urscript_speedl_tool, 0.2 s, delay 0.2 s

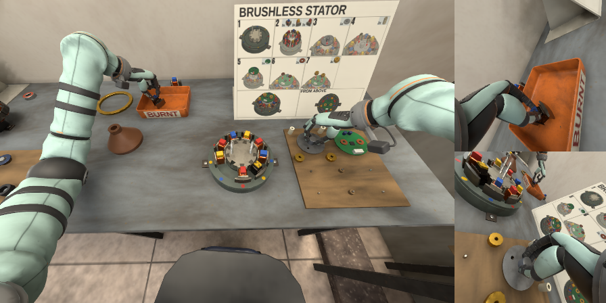R 242 353 267, 0 100 0, -72 0 70, 12, tips 13 27 104, 20 51 105, 5 52 105. L -262 343 457, -1 100 1, -54 1 -84, 1, tips 13 -30 105, 13 -50 105, 5 -38 52. Base. Head 3 41. Camera 1230, -1 84 54, 100 2 0

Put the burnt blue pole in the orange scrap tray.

speedl(in_tool([0.000, 0.000, 0.000, 0.00, 0.00, 0.00]), a=5) # right
rq_move(255) # right
set_thumb([0.000, 0.000, 0.000]) # right
set_index([0.000, 0.000, 0.000]) # right
set_middle([0.000, 0.000, 0.000]) # right
speedl(in_tool([0.000, 0.000, 0.000, 0.00, 0.00, 0.00]), a=5) # left
rq_move(255) # left
set_thumb([0.000, 0.000, 0.000]) # left
set_index([0.000, 0.000, 0.000]) # left
set_middle([0.000, 0.000, 0.000]) # left
set_base([0.000, 0.000, 0.00])
set_head([0.00, 0.00])
